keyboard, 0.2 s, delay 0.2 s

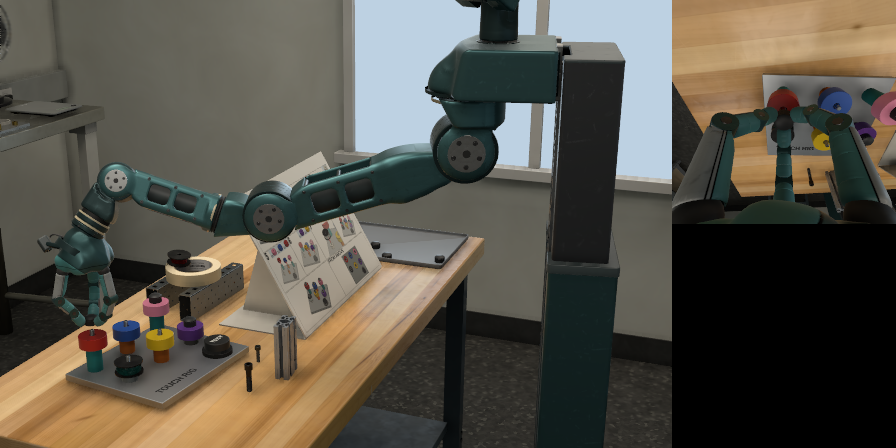R -435 662 1532, 0 100 0, 85 0 52, 19, tips 0 -18 151, 15 9 152, -15 9 152. Base. Camera 780, 0 31 95, 100 1 0

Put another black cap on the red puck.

> a1 f6 s1 x15
